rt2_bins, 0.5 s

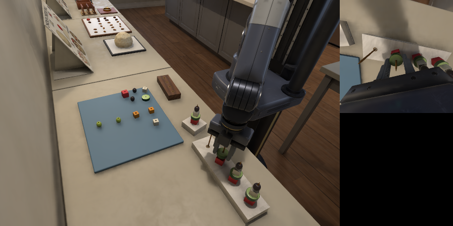R 372 274 78, 0 0 -100, -48 88 0, 34. Base. Camera 714 554 590, -35 -66 -66, -90 43 5

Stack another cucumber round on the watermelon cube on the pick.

0 128 128 125 128 128 128 186 128 128 128
